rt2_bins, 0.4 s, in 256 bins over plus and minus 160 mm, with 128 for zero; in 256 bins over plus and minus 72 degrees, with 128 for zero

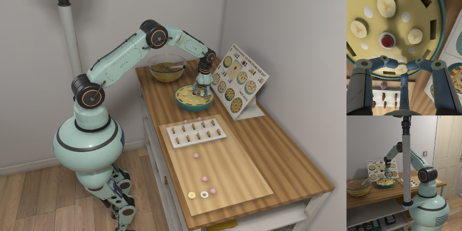R 602 154 73, 0 0 -100, 90 -43 0, 22, tips 0 -23 132, 12 7 132, -18 11 132. Base. Camera 104 -980 921, 21 74 -63, 96 -27 0

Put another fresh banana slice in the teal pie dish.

0 127 129 115 128 128 128 241 128 128 128 128 128 128 128 128 128 128 128 128
